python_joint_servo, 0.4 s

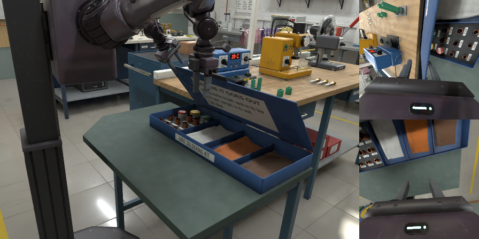R joints 127 49 -120 126 -75 19 163, 391 -194 282, -1 0 -100, 0 -100 0, 53. L joints 123 41 -123 128 -68 -27 90, 508 176 291, 64 9 -76, -76 -10 -65, 39. Torso joints 785. Base. Camera -146 -984 562, 46 80 -37, 87 -49 3
right.servo_j([2.225, 0.851, -2.101, 2.196, -1.311, 0.330, 2.844])
right.gripper.move(0.053)
left.servo_j([2.154, 0.715, -2.144, 2.233, -1.183, -0.467, 1.579])
left.gripper.move(0.039)
torso.move(0.785)
base.move(0.000, 0.000, 0.000)

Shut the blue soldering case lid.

right.servo_j([2.224, 0.851, -2.102, 2.196, -1.310, 0.328, 2.843])
left.servo_j([2.091, 0.656, -2.185, 2.336, -1.215, -0.599, 1.748])
left.gripper.move(0.038)
